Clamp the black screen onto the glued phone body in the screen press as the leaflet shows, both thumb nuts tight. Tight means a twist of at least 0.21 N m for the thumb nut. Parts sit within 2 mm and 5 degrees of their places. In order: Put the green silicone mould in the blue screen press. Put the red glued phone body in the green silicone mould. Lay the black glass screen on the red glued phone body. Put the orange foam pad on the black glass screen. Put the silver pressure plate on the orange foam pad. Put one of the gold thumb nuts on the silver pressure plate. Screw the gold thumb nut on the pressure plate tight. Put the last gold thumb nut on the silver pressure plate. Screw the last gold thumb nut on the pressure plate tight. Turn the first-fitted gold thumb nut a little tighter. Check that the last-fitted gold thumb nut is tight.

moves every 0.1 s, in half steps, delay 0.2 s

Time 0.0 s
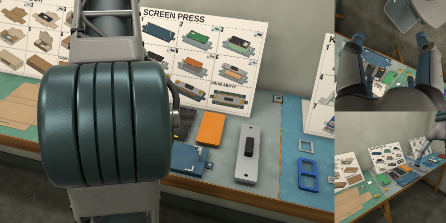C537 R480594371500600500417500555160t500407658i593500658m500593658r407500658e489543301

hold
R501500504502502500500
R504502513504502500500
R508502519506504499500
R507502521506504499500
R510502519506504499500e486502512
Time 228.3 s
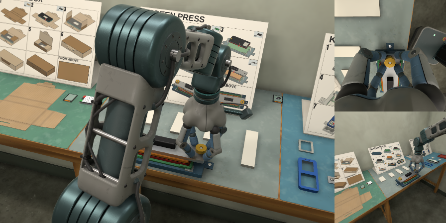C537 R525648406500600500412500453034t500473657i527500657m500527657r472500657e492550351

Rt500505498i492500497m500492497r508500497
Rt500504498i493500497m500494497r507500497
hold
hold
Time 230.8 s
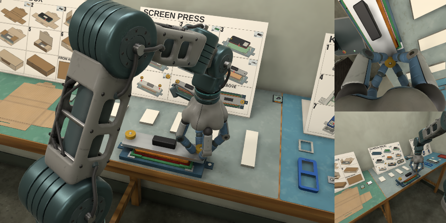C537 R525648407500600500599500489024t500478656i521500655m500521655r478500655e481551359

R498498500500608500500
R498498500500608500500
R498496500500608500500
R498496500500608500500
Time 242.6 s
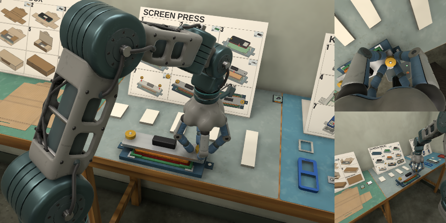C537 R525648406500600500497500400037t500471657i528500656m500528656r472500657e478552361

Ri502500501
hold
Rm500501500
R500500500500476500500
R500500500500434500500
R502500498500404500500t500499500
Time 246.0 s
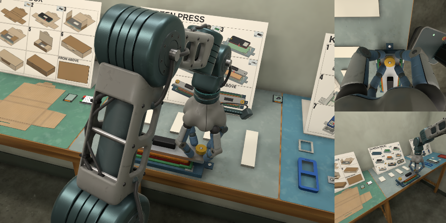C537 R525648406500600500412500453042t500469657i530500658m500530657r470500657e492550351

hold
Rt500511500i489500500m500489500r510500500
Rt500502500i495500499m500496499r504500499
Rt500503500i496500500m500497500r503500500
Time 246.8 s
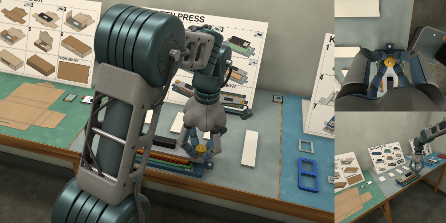C537 R525648406500600500412500453030t500474657i526500658m500523657r477500657e492550351

Rt500505499i492500497m500495497r506500497
Rt500507497i488500494m500491495r510500495
Rt500507497i487500494m500490495r511500495
Ri487500495r511500495
Ri491500496
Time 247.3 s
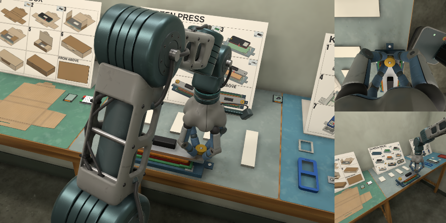C537 R525648406500600500412500453026t500476656i522500656m500521656r478500657e492550351

Rm500491496
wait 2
R500498500500544500500
R500498500500588500500
R500498500498606500500
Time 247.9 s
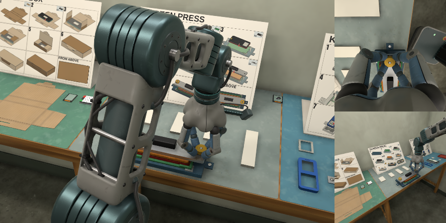C537 R525648406500600500407500464025t500476656i522500656m500521656r478500657e492550351

R500498500498608500500
R500496500500608500500
R500496498500606500500
R500498498500606500500
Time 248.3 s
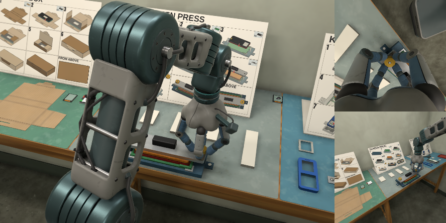C537 R524648407500600500409500541025t500476656i522500656m500521656r478500657e489550353

R500498498500608500500
R500496498500608500500
R498498498500606500500
R498498498500606500500
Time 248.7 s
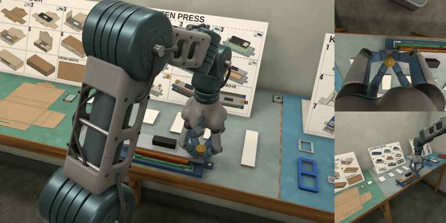C537 R525648407500600500466500594025t500477656i522500656m500521656r478500657e487550355

R499496496500608502500m499490496r511500495
R499498496500608502500m499490496
R499498496498600500500m499490496
R498496498498562500500m498490495
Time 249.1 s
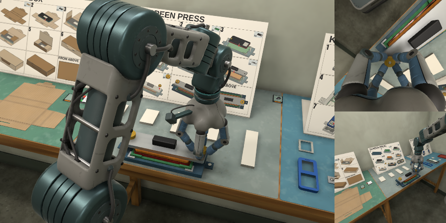C537 R525648407500600501544499590025t500477656i522500656m500521656r478500657e485550356

R498498498500522500500m498490495
Rm498490495
Rm498490495
R498496498500506502500m498490495
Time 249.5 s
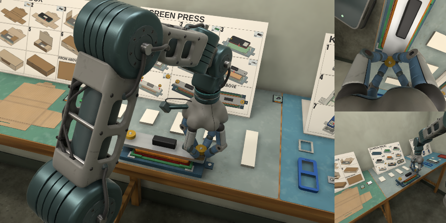C537 R525648407501600500567499574025t500477656i522500656m500521656r478500657e484550357

R498496498500544502500m498490495
R496498498500584500500m498490495r511501495
R496496498500604500500m498490495r511501495
R496496498500608500500m498490496r511501495
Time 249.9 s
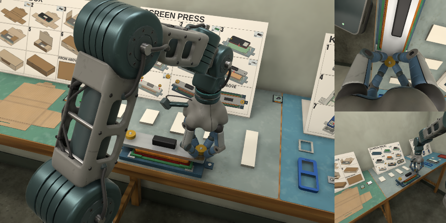C537 R525648407500600500587500549025t500477656i522500656m500521656r478500657e483550357

R496496498500610502500i491501496m498490495
R496496500500610500500i491501496m498490495
R496496500500608500500i491501496m498489495r511501495
R496496500500608500500i491501496m498490495
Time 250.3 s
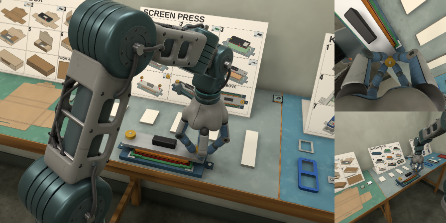C537 R525648406500600500595500470025t500477656i522500656m500521656r478500657e481551359

R496496500500608500500i491501496m498490495r511501495
R496496500500608500500i491501496m498490495r511501495
R498496502500608500500i491501496m498490495r511501494
R498496502500602500500i491501496m498490496r511501495
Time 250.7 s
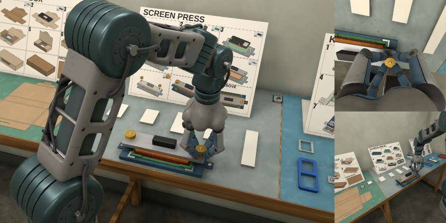C537 R525648406500600500544500410025t500477656i522500656m500521656r478500657e479552360

R498496502500564500500i491501497m498490496r511501495
Ri491501496m498490495r511501495
R500496502500502500500i491501496m498490495r511501495
Ri491501496m498490495r511501495
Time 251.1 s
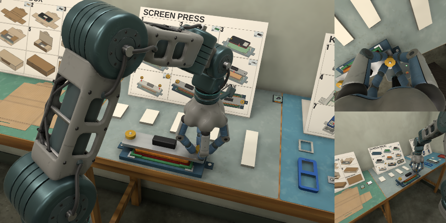C537 R525648406500600500497500400025t500477656i522500657m500521656r479500656e478552361

Ri491501496m498490495r511501495
Ri491501496m498490495r511501495
Ri491501496m498490495r511501495
Rt500504498i491501496m498490495r511501495
Ri491501496m498490495r511501495
Rt500504499i493501497m498492497r509501496
Rt500502500i497500499m499497499r503500499
Rt500499500i501500500m500501500r499500500
Rt500497500i503500500m500503500r497500500
Rt500495500i505500500m500504500r496500500
Rt500497500
hold
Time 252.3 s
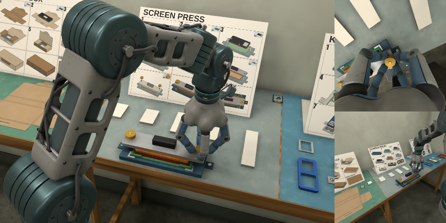C537 R525648406500600500497500400030t500474656i525500657m500524657r476500657e478552361

Rt500499500i502500500m500504500r496500500
Ri502500500m500504500
Rt500498500r497500500
Rt500498501i502500501m500502501
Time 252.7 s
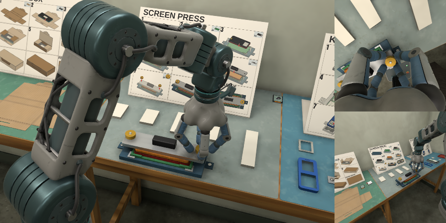C537 R525648406500600500497500400037t500471657i529500657m500528657r472500657e478552361

hold
Rr499500500
Rm500501500
R500500498
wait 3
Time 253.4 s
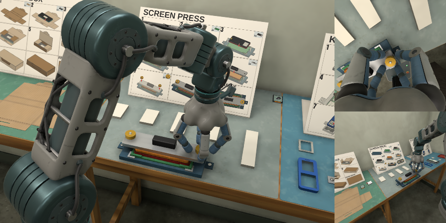C537 R525648406500600500497500400042t500469658i531500658m500530658r470500657e478552361

R500500500500456500500e496502501
R500502500500412500500
R498500500500394500500
R500500500500392500500
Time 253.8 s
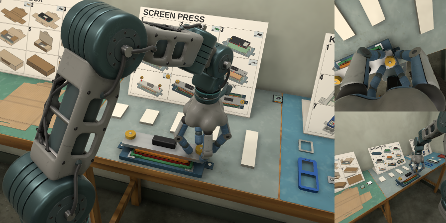C537 R525648406500600500529500404042t500469658i531500658m500531658r470500657e478552361

R500500500500392500500
R500500500500392500500
R500500500500392500500
R500500500500392500500
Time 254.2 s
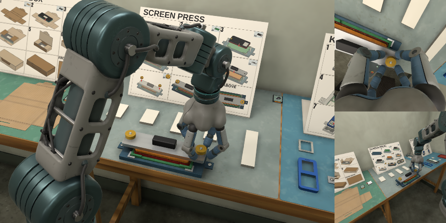C537 R525648406500600500589500454042t500469658i531500658m500531658r470500657e480551359

R500500500500392502500
R502500500500392502500
R502500500500392500500
R500500500500392500500
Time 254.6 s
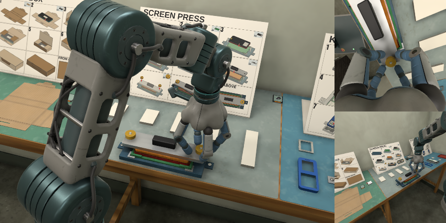C537 R525648406500600500595500533042t500469658i531500658m500531658r470500657e482550358

R498500500500392500500i500500499
R500502498500394500500
R500500500500394500500
R500500500500392500500
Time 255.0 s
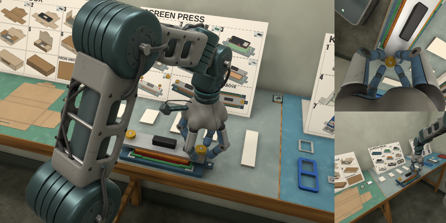C537 R525648406500600500542500591042t500469658i530500657m500531658r470500657e484550356

R500500500500392500500
R500500500500392500500
R500500500500392500500
R500500500500392500500
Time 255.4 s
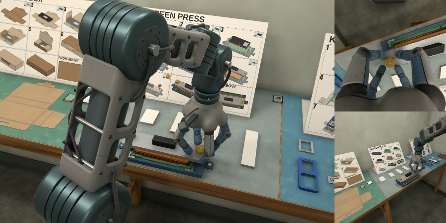C537 R525648406500600500463500593042t500469658i531500657m500531657r470500657e487550354

R500498500500394500500
R500498500500394500500
R500500500500392500500
R500500500500392500500
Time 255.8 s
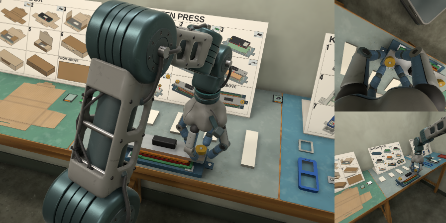C537 R525648406500600500408500539042t500469658i531500657m500531657r470500657e490550353

R500500500500392500500
R500500500500400500500
R500500500500438500500
R500500500500478500500
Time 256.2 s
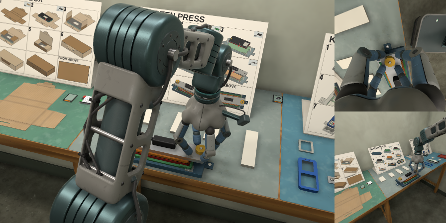C537 R525648406500600500408500462042t500469658i531500657m500531657r470500657e492550351

hold
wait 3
Rt500511500i489500501m500489500r511500501
hold
Rt500502499i499500499m500497499r502500499
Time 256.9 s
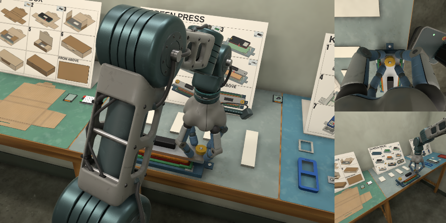C537 R525648406500600500412500453042t500470658i530500657m500531657r470500657e493550351

Rt500505497i495500497m500494497r506500497
Ri495500496m500494496r506500496
Rt500508497i490500496m500489496r510500496
Rt500508498i490500497r510500496
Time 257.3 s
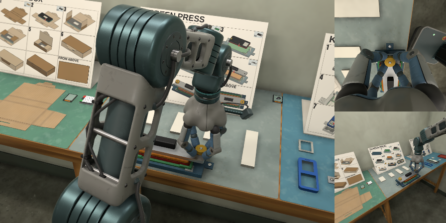C537 R525648406500600500412500453026t500477657i523500656m500522656r478500656e493550351

Rt500509498i490500497m500490497r511500496
Rt500509497i489500496m500489496
R500500500500516500500r511500495
R500500500500548500500e489498507
R500500500500570500500
R500500500500576500500t500510496i488500495m500487494r513500494
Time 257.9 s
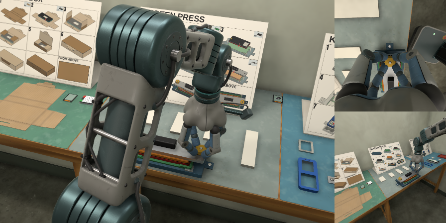C537 R525648406500600500405500468022t500479657i521500656m500520657r479500657e492550352

R500500500500578500500t500511495i486500493m500486493r515500493
R500500500500578500500t500512494i484500492m500484492r517500492
R500500500500560500500
R500500498500530500500r516500492
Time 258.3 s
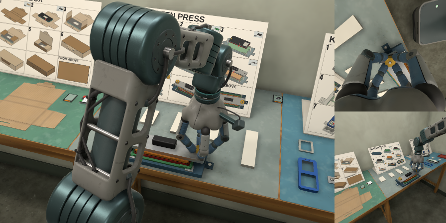C537 R525648406500600500402500518022t500479657i521500656m500520657r479500657e490550353

hold
Rt500508496i490500495m500489495r511500495
Rt500509496i488500494m500487494r513500494
R500498500500516500500t500511495i485500493m500485492r515500492
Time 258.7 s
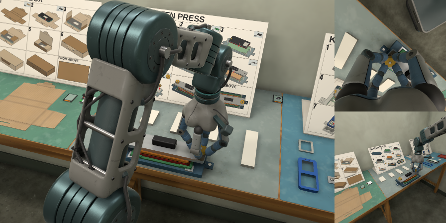C537 R525648406500600500407500537022t500479657i521500656m500520657r479500657e489550353

R500498500500548500500m500484492r516500492
R500500498500570500500t500510495i487500494m500486493r514500493
R500500498500578500500t500509496i489500495m500488495r512500495
R500500498498578500500t500510496i487500494m499486494r514500494
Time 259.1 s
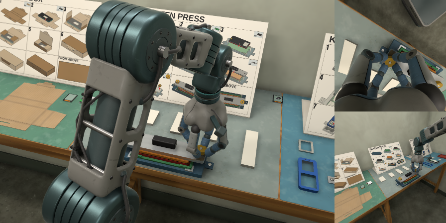C537 R525648407500600500423500563022t500479657i521500656m500520656r479500657e488550354

R500500498498578500500t500511495i485500493m499485492r515500492
R500500498500560500500t500512494i485500492m499483491r517500491
R500500498500530500500m499483491
Rm499484492r516500492
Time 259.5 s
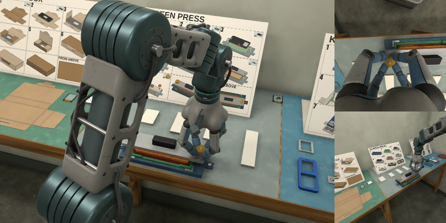C537 R525648407500600500466500594022t500479657i520500656m500520657r479500657e487550355

hold
hold
R498500498500532500500
R498498498500564500500
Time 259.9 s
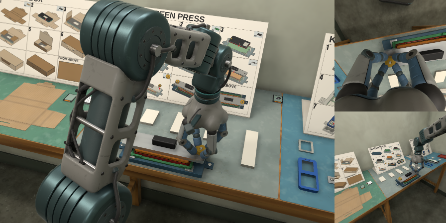C537 R525648407500600500469500595022t500479657i520500656m500520657r479500657e487550355

R498498498500576500500
R498500498500576500500
R498500498500578500500
R498500498498574502500t500511495m499483491
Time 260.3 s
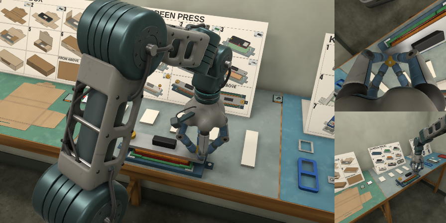C537 R525648407500600501520499598022t500479657i520500656m500520657r479500657e485550356

R498500498498546502500
R498500498500516500500
hold
hold
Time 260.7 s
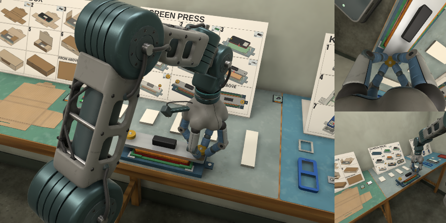C537 R525648407500600500553500585022t500479657i521500656m500520657r479500657e484550357

R498500498500530500500
R498500498500564500500
R498498498498576502500
R496498498500578502500
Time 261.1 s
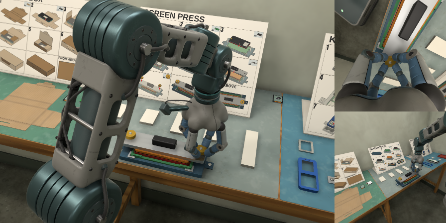C537 R525648407501600501571499570022t500479657i521500656m500520657r479500657e483550357

R496500498500578500500
R496498498500572500500
R496498498500546502500
hold
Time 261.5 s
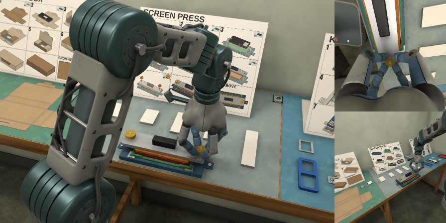C537 R525648406500600500598500521022t500479657i521500656m500520657r480500657e482550358

hold
hold
R496500498498532500500
R496500498498564500500
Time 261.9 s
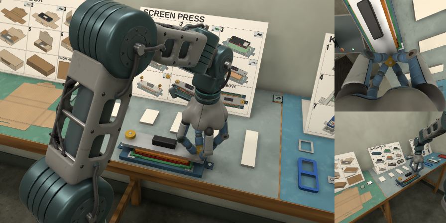C537 R525648406500600500599500514022t500479657i521500656m500520657r480500657e482550358

R496498498500576500500
R496498498500578500500
R496498500500578500500
R496498500500572500500
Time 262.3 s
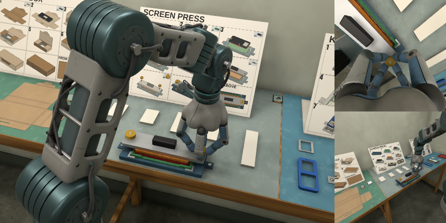C537 R525648406500600500593500463022t500479657i521500656m500520657r480500656e480551359

R498498500500546500500
hold
hold
hold
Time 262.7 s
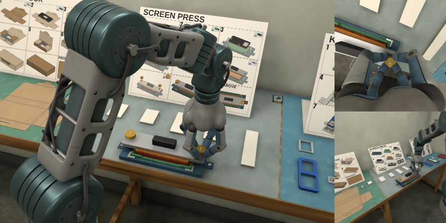C537 R525648406500600500574500433022t500479657i521500656m500520656r480500656e480551360

hold
hold
hold
hold
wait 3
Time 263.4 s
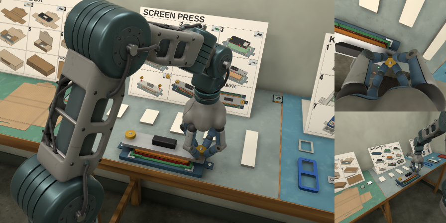C537 R525648406500600500574500433022t500479657i521500656m500520656r480500656e480551360

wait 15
Ri484501493m499482491r515501493
hold
hold
hold
hold
hold
hold
hold
hold
hold
hold
hold
hold
hold
hold
R496498500500518500500
R498498500500538500500i484501492m499482491r515501493
R498498500500546502500
R498500500500542502500
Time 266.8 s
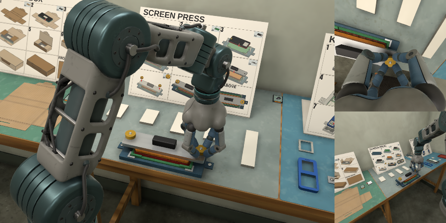C537 R525648406500600500564500423022t500479657i521500657m500520656r480500657e479551360

R498500500500526500500
hold
hold
hold
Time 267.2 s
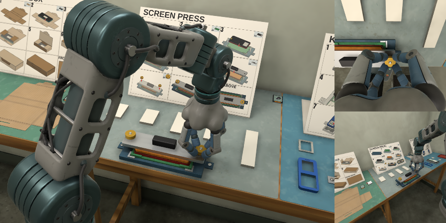C537 R525648406500600500547500412022t500479657i521500657m500520656r480500657e479552360

R498498500500520500500
R498498500500538500500
R498498500500546500500
R498498500500544500500
